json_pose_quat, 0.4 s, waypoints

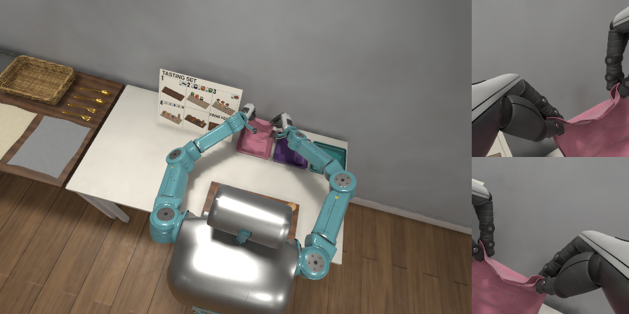R 723 -58 987, 32 46 -83, 93 0 36, 0, tips 15 38 126, 22 52 126, 4 50 126. L 724 55 988, 34 -27 -90, -93 1 -36, 0, tips 16 -40 125, 23 -50 125, 5 -48 126. Base. Camera -79 55 2051, 46 2 -89, 23 -97 10
{"right": {"position": [0.723, -0.058, 0.987], "rotation": [0.038, -0.646, -0.705, -0.288], "gripper": 0.000, "thumb": [0.015, 0.038, 0.126], "index": [0.022, 0.052, 0.126], "middle": [0.004, 0.050, 0.126]}, "left": {"position": [0.724, 0.055, 0.988], "rotation": [0.032, -0.668, 0.709, -0.224], "gripper": 0.000, "thumb": [0.016, -0.040, 0.125], "index": [0.023, -0.050, 0.125], "middle": [0.005, -0.048, 0.126]}, "base": [0.000, 0.000, 0.000]}

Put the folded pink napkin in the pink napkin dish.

{"right": {"position": [0.749, -0.057, 0.954], "rotation": [0.017, -0.640, -0.705, -0.304], "thumb": [0.018, 0.068, 0.113], "index": [0.019, 0.034, 0.118], "middle": [0.005, 0.042, 0.121]}, "left": {"position": [0.750, 0.056, 0.956], "rotation": [0.062, -0.665, 0.707, -0.231], "gripper": 0.001, "thumb": [0.018, -0.067, 0.113], "index": [0.019, -0.033, 0.118], "middle": [0.005, -0.040, 0.121]}}
